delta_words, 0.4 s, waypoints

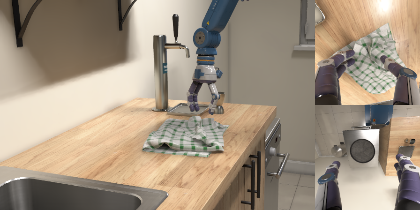R 375 6 1960, 0 100 0, -41 0 -91, 126, tips 0 -75 146, 12 74 147, -12 74 147. L 140 364 1444, -8 99 -13, 63 -5 -78, 60, tips 0 39 146, 12 -38 146, -12 -38 147. Camera 1340, -1 23 97, 100 4 0

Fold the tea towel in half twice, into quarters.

R left 1 away 1 L left 37 down 8 away 40 tipnear 1 ccw 28 tipleft 3 open 1t500500500i500500500m500500500
